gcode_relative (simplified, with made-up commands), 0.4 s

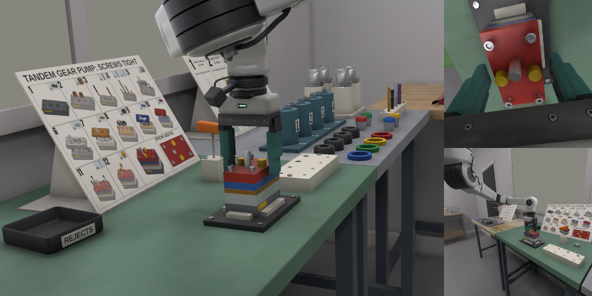R 656 -232 927, 0 0 -100, 92 -39 0, 75. Base. Camera 612 724 1169, 10 -97 -21, -99 -8 -6

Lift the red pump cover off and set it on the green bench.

G91 G1 X-0.9 Y-0.4 Z-1.1 A0.0 B0.0 C0.0 S35.1
